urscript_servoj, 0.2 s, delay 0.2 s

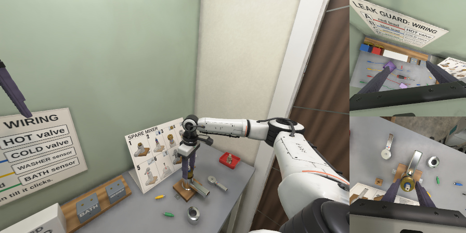R joints 101 80 -103 105 -88 87 -164, 405 -433 109, 0 0 -100, -15 99 0, 54. L joints 123 8 -81 48 98 -105 65, 567 64 459, 31 -8 -95, 33 -93 19, 128. Torso joints 395. Base. Camera 136 -66 556, 66 -67 -33, -71 -70 0
servoj([1.7665, 1.3879, -1.7988, 1.8277, -1.5427, 1.5266, -2.8609]) # right
rq_move(148) # right
servoj([2.1529, 0.1315, -1.4051, 0.8426, 1.7051, -1.8413, 1.1421]) # left
rq_move(0) # left
set_torso([0.395])
set_base([0.000, 0.000, 0.0000])

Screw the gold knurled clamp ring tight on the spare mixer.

servoj([1.7654, 1.3880, -1.7977, 1.8268, -1.5446, 1.5270, -2.8430]) # right
rq_move(187) # right
set_base([0.000, 0.000, 0.0003])
